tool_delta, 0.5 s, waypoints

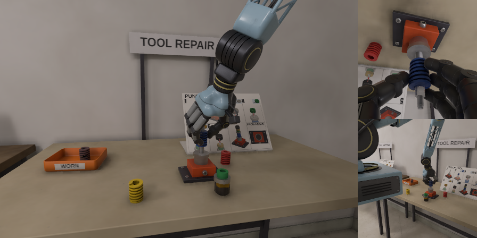R 83 157 597, -21 86 47, -93 -4 -35, 31, tips 0 -25 175, 30 20 176, 0 30 179, -30 18 176. Camera 1124, 0 18 98, 100 -1 0

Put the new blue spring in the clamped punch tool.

R512499524500499500486t500500500m500498499r500500500
